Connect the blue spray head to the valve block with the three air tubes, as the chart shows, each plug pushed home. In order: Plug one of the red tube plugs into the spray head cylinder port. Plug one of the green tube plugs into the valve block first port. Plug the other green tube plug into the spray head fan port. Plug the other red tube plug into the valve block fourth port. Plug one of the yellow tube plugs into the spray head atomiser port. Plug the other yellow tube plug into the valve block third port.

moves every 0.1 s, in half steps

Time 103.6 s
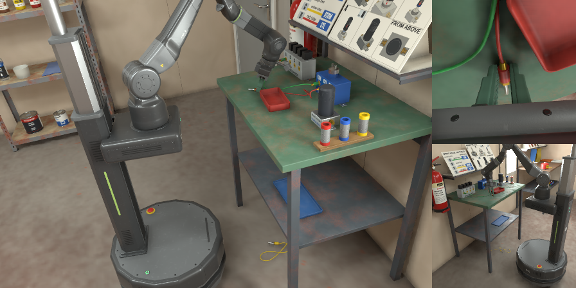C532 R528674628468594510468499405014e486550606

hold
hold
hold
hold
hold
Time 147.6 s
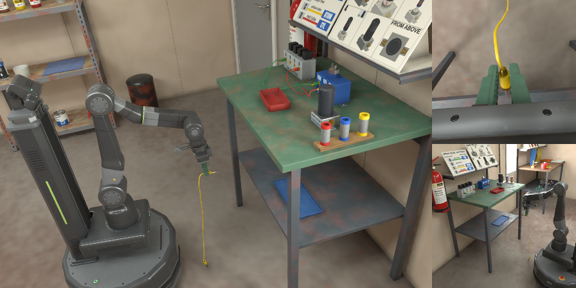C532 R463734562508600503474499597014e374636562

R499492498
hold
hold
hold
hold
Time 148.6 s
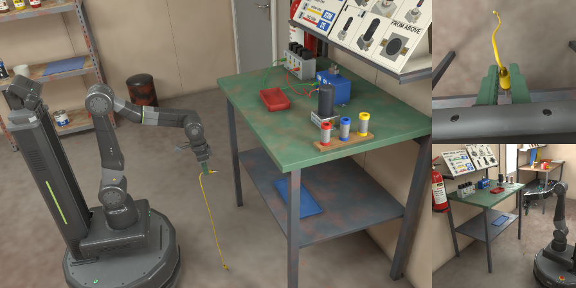C532 R463733562507600503473499596014e374636562

hold
hold
hold
hold
hold
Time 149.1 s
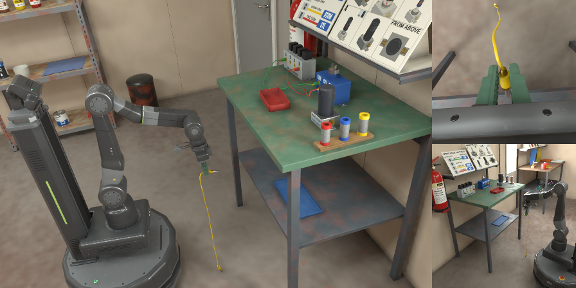C532 R463733562507600503473499596014e374636562

hold
R500496500
R500492500e498492501
R500484500e498484501
R500478500e500478500
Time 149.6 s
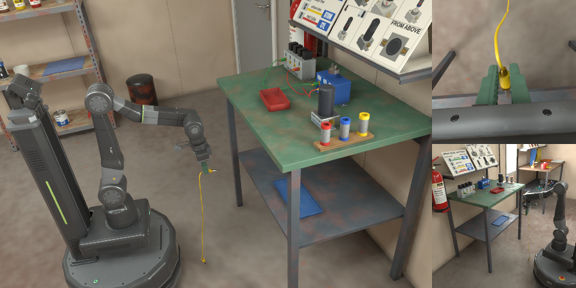C532 R463731562507600503473499596014e374635562

R500472500e500472500
R497466499e500466500
R497460499e498460501
R500454500e497458499
R500450500e496458501
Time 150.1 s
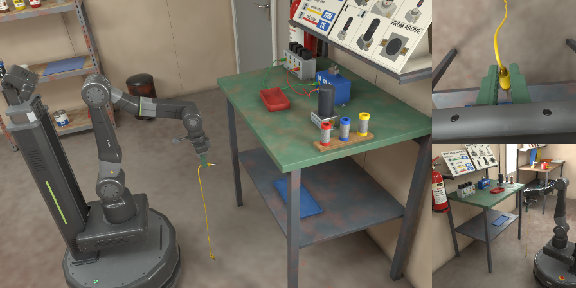C532 R463722562507600503473499596014e374625562

R500450500e494458499
R500454500e497458499
R500456500e498458501
R500458500e498458501
R500458500e498458501
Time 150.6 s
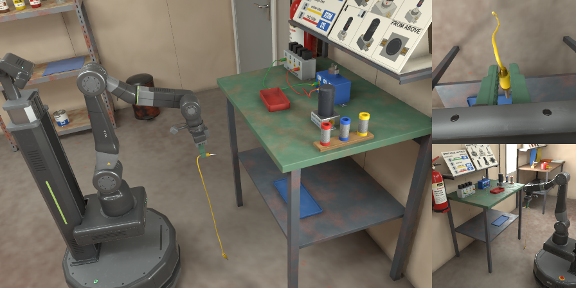C532 R463709562507600503473499596014e373614562

R500460500e500458500
R498458501e500458500
R498456501e497458499
R499458498e497458499
R499460498e500458500
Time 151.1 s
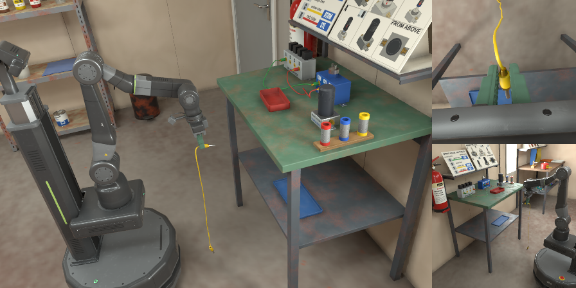C532 R463698562507600503473499596014e373603562

R500458500e500458500
R500458500e500458500
R500458500e500458500
R498460501e500458500
R498456501e497458499
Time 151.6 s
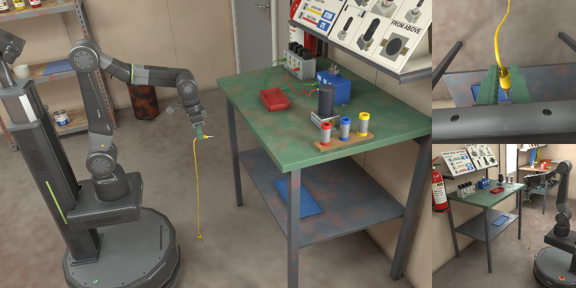C532 R463687562507600503473499596014e373592562

R499456498e497458499
R499456498e498458501
R500458500e500458500
R498460501e500458500
R500460500e500458500
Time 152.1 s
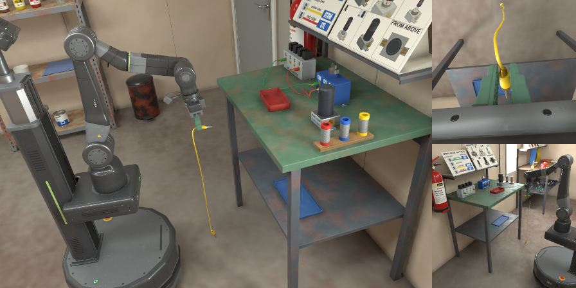C532 R463676562507600503473499596014e373581562

R500456500e498458501
R500456500e498458501
R497460499e498458501
R497458499e498458501
R500456500e497458499
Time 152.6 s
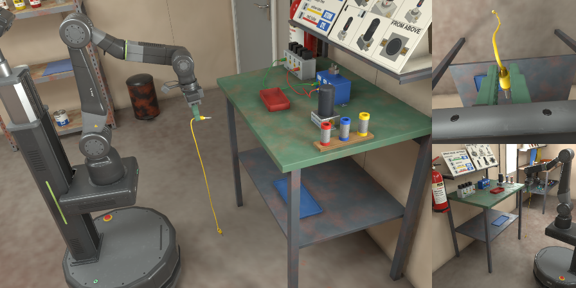C532 R463665562507600503473499596014e373570562

R500458500e500458500
R500460500e500458500
R500458500e500458500
R498458501e498458501
R497456499e497458499
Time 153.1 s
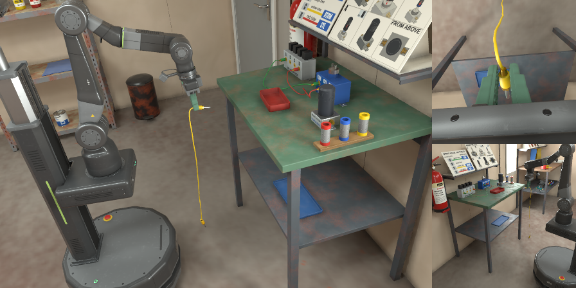C532 R463654562507600503473499596014e373559562

R499456498e497458499
R500458500e500458500
R500458500e500458500
R498458501e500458500
R497458499e498458501
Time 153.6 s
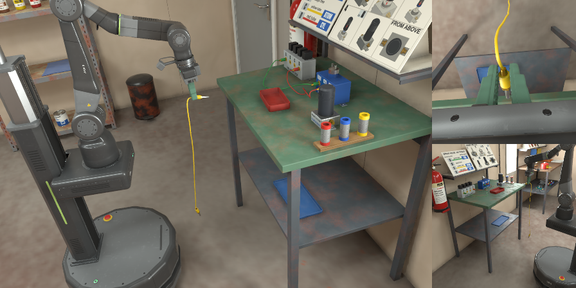C532 R463643562507600503473499596014e373547562

R500460500e500458500
R500464500e503458501
R500470500e503458501
R497476499e503470501
R497484499
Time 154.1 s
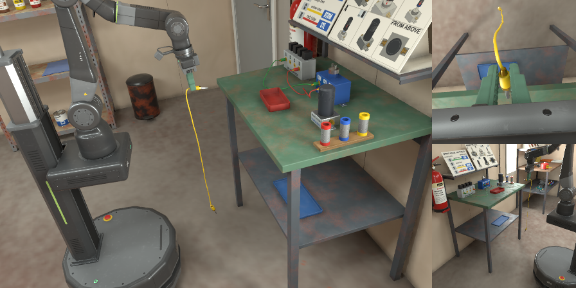C532 R463634562507600503473499596014e374537562

R497490499e497492499
hold
hold
hold
R500498500
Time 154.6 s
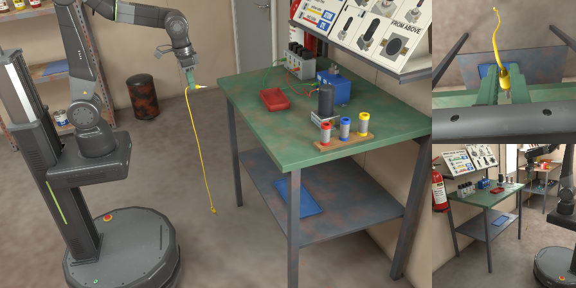C532 R463633562507600503473499596014e374536562

hold
B501500500
B509500500
B523500500
B539500500
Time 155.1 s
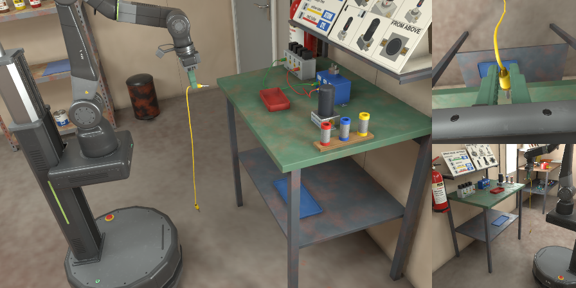C532 R466633562508600503473499596014e378536563

B550500500
B555500500
B552500500
B544500500
B530500501
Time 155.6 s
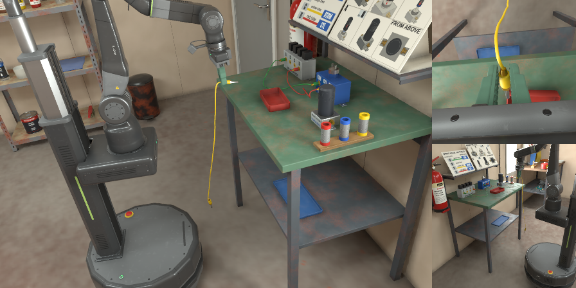C532 R494633565507600503473499596014e404536566

R494496499499500498500 B514500501
hold
hold
hold
hold
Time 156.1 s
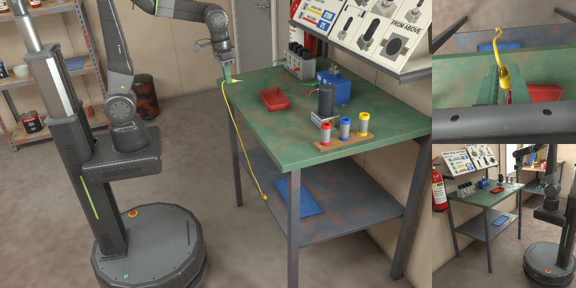C532 R497633566508600503473499596014e407536566

hold
hold
hold
hold
hold
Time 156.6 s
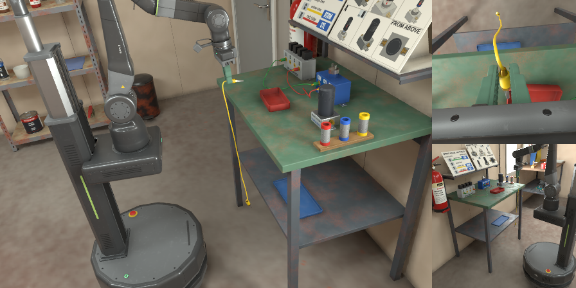C532 R497633566508600503473499596014e408536566

hold
hold
hold
hold
R504500499
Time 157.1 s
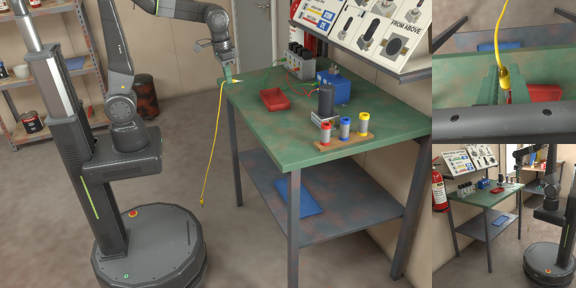C532 R497633566508600503473499596014e408536566

R510500500
R522498500501500497500
R532498500501500494500
R543498499501500494500
R553498500501500494500
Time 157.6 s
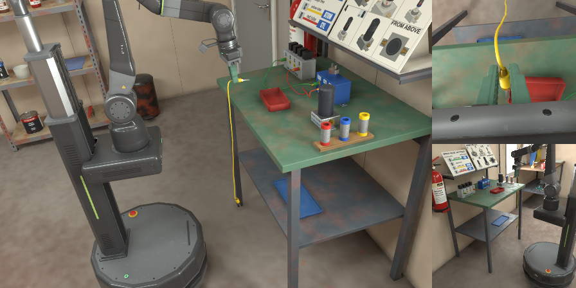C532 R504633566510599503473499596014e413537567

R562498501503500493500
R566498503503500491500
R567498505502500492500
R567498505502500492500
R567498505502500492500
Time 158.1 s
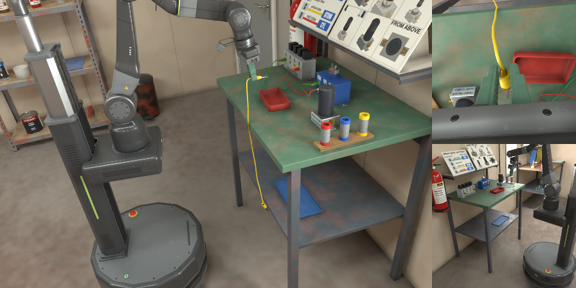C532 R521633567516599505473499596014e426540568

R566500508502500492500
R565506509502500492500
R563512510503500491500
R560518509504502492500
R558526511503502493500
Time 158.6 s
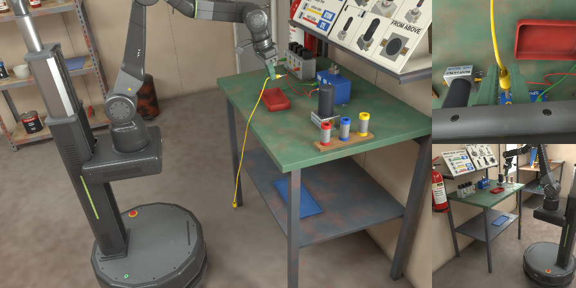C532 R539636569523597507474499596014e439546570

R557532512502500492500
R554534511
R551536511501500494500
R552538512503500493500
R551540514503500493500
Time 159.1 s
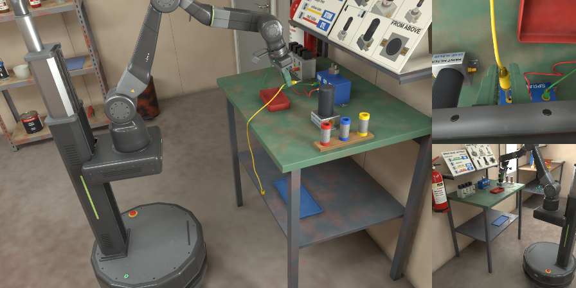C532 R554646572528596509474499596014e452553572

R550538512501500494500
R552536512499500496500
R554534514499500496500
R549532515502500496500
R544528514
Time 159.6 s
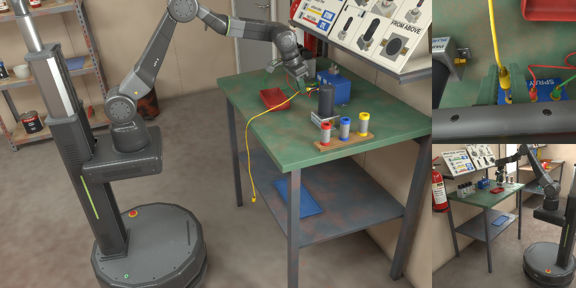C532 R568656576531595509474499596014e464564575

R538524513501500497500
R534522513
R527518511
R520512508
R512506504
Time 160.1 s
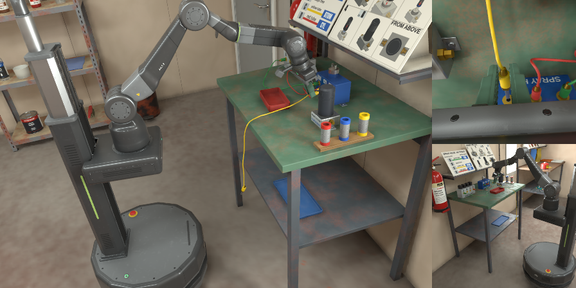C532 R577662579532594509474499596014e472571576

R507504503
hold
hold
hold
hold
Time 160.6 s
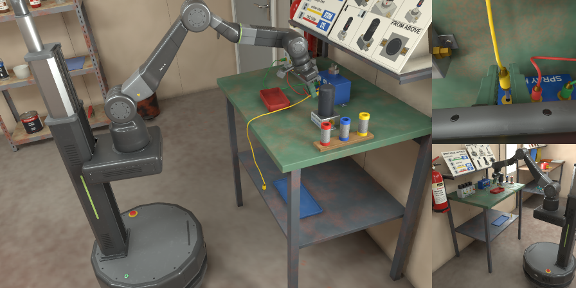C532 R578662579532594509474499596014e473572577

hold
hold
R497496499
hold
hold
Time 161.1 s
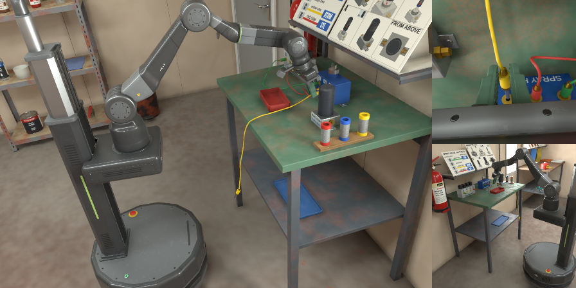C532 R578662579532594509474499596014e473572577

hold
hold
hold
R506504501500502500500
R511508502499502503500
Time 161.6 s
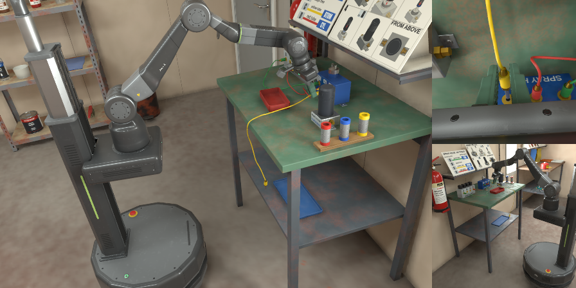C532 R579662579532594509474499597014e473573577

R513508505499502503500
R511504505
R509500503
R507498503
hold
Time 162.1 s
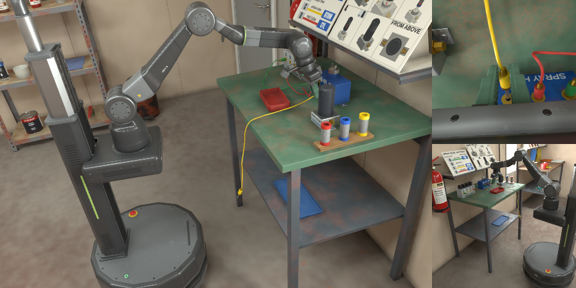C532 R582664580531595509475499597014e476576578

R500500500
hold
hold
hold
hold
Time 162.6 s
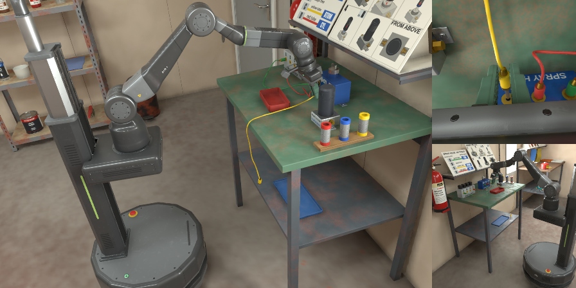C532 R582664580531595509475499597014e476577578

hold
hold
hold
hold
hold
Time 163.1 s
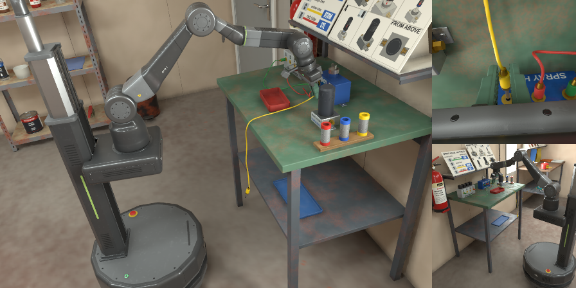C532 R582664580531595509475499597014e476577578

hold
hold
R506496501
R512496504
R516498506
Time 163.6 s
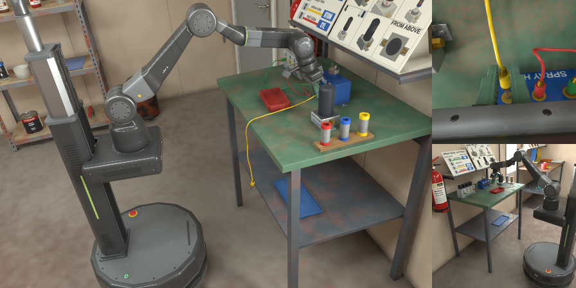C532 R584664580531595509475499597014e477578578

R516498506500500500500
R518498505
R518498505
R521500505
R519500506
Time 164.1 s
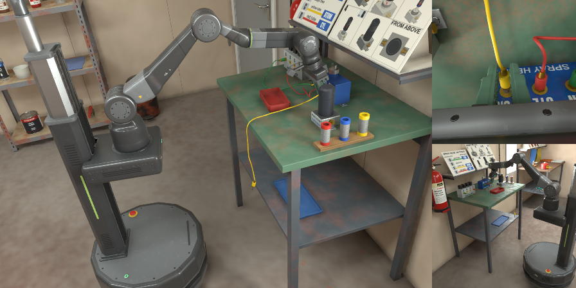C532 R588664582529595509475499597014e481583579

R521498505
R519498506
R512498504
hold
R502498499
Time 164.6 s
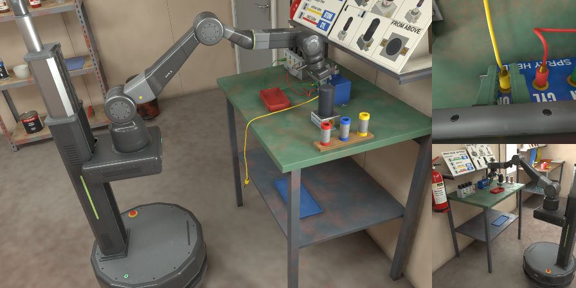C532 R590664582529595508475499597014e483586579

R499498498
R496498498
R493498497
hold
hold
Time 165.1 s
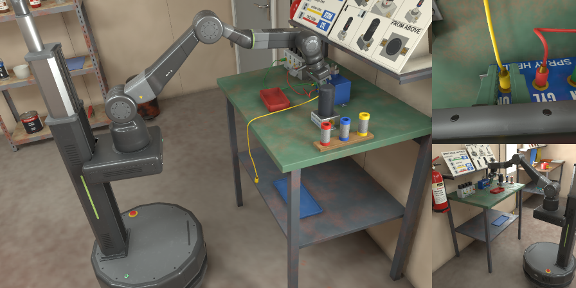C532 R590664582531595509475499597014e482584579

R493498497
hold
hold
hold
hold
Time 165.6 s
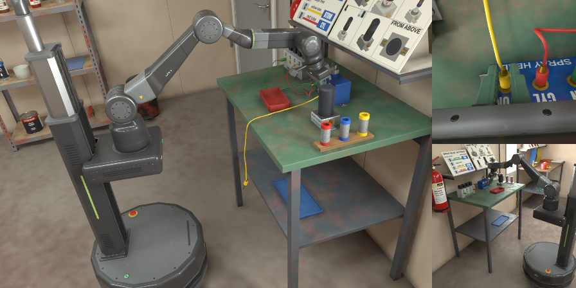C532 R590664582531595509475499597014e481584579

hold
hold
hold
hold
hold
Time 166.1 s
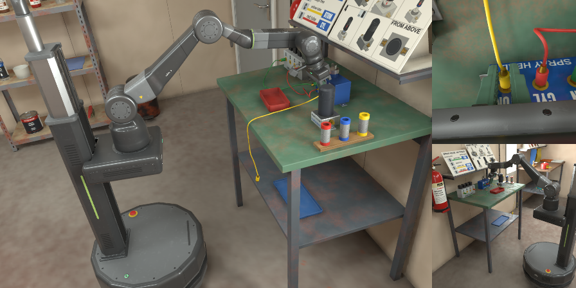C532 R590664582531595509475499597014e481584579

hold
hold
hold
hold
hold
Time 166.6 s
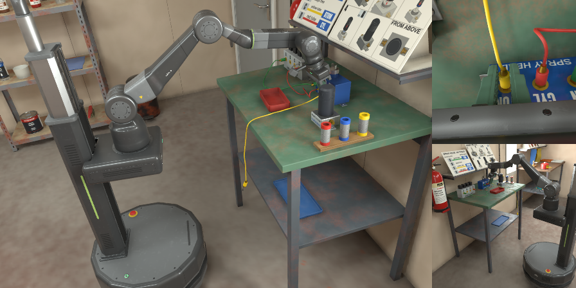C532 R590664582531595509475499597014e481584579

hold
hold
hold
hold
hold
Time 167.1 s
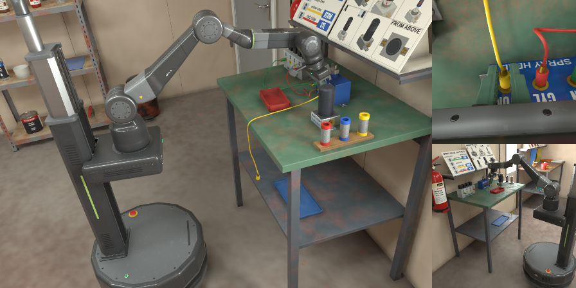C532 R590664582531595509475499597014e481584579

hold
hold
hold
hold
R493498497498500501517
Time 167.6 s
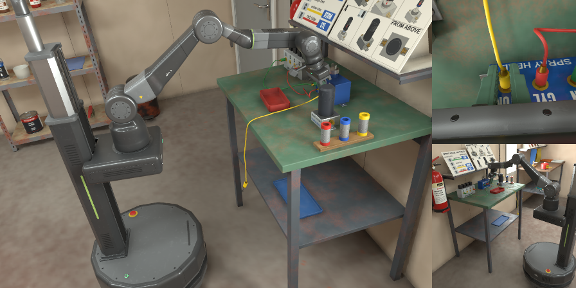C532 R590664582531595509475499597014e481584579

hold
hold
hold
R497498499
R494490499
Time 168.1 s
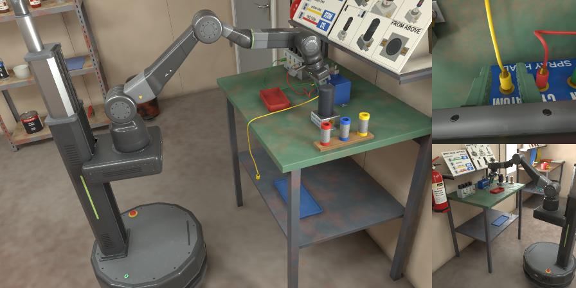C532 R589664582531595508475500597031e481584579

R491476497
R478456496501496502500
R463440496501494504504
R438434499497490507500
R417440504496486508500
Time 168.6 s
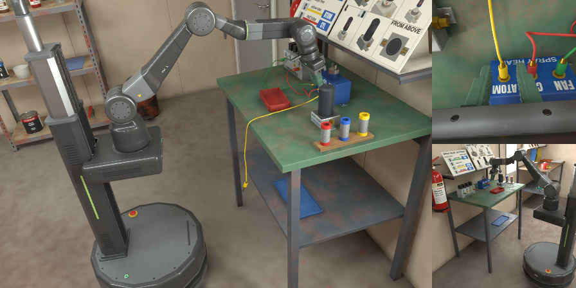C532 R582652582528596509471499596031e474574578

R402450509497486509500
R394460512496484512500
R392468516495484513500
R392474516493484515505
R391480512493480515500
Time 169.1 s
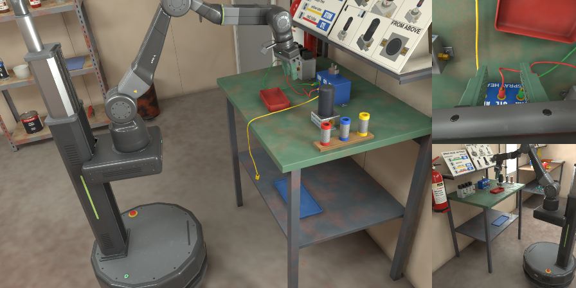C532 R555642585517598508457500590040e456557578

R389486509493478515500
R387494505491476516500
R385502502490474517504
R388510500488470518500
R393514496487468516500
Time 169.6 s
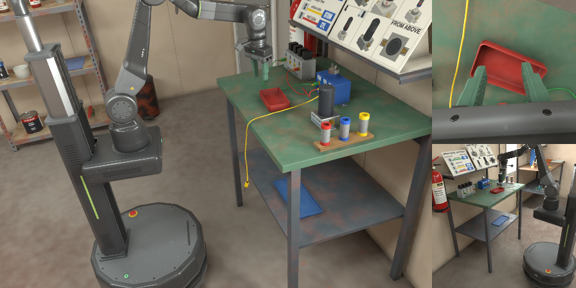C532 R525641586502600502438500578044e439546577

R401518493486468515500
R408520493486468515504
R417522492486468515500
R422524493485468513500
R429524493484470511500
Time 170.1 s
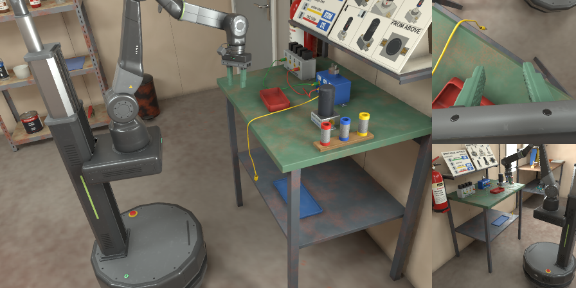C532 R502647585491599488417500556048e428542578

R437526493482470510503
R447528493481470511500
R454532493480470509500
R461538493478472508500
R465542495478472508505
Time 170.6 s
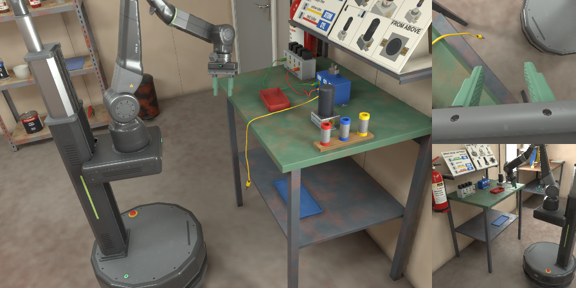C532 R488656583489594467405500532051e426542582

R468546496477472506500
R468552496476472504500
R469556494476472504500
R475560495475474503504
R479564495477474502500
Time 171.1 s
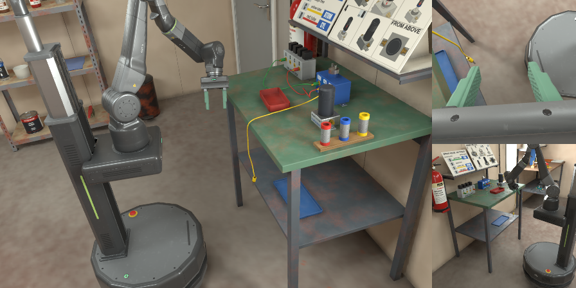C532 R481670582496583445400500507060e432547594

R483566493476474500500
R487568492476472497500
R494570495476472497500
R498574497476474497500
R502576496477474494500
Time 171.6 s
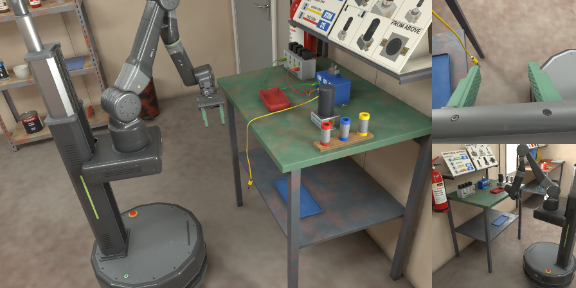C532 R478689581513568428402499482060e444562613

R507576495477474494500
R510576493477474492500
R515582494477474492500
R521588495479472490500
R527592496478474489500
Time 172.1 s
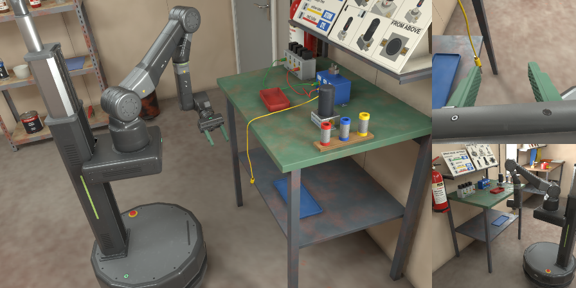C532 R482711580536550421409499458060e459592632

R528594495480476489500
R531596493486478490500
R538594488490482492500
R545584484493488493500
R550572477495490496500
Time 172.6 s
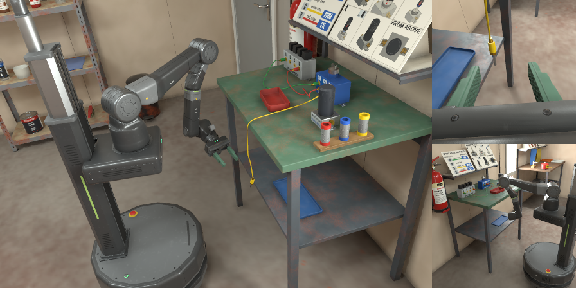C532 R491736578553535423417500443060e473627634

R546556475
R538540478499496498500
R526524485
R513516491
R507506495
